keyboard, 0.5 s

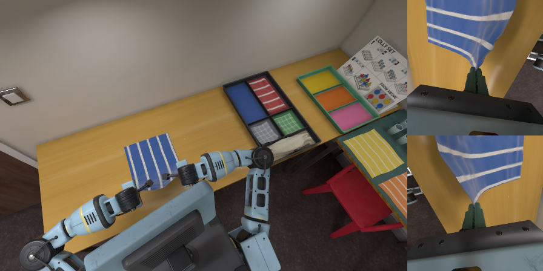R -59 978 311, -15 93 34, -38 -37 85, 1. L -272 982 218, -15 93 34, 38 37 -85, 2. Base. Camera 1943, 4 89 46, 100 -4 0

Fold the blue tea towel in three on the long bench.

R> d13 f38 s35 k5 l3 x1 L> d15 f39 s34 k5 l2 x2
